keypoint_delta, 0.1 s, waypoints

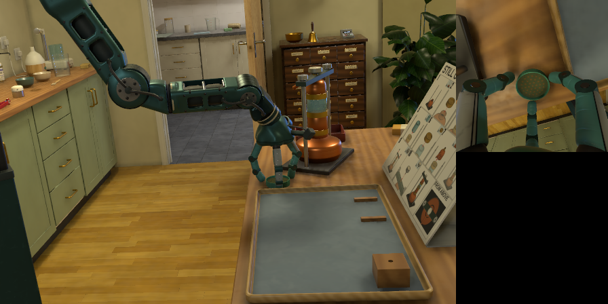R 82 467 1226, 0 100 0, -86 0 -51, 67, tips 0 -43 152, 36 21 153, -36 21 153. Base. Camera 484, -3 30 95, 100 9 0

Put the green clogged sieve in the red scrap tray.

R499501500496500499505500501t500500500i499499500m500500500 B500500500
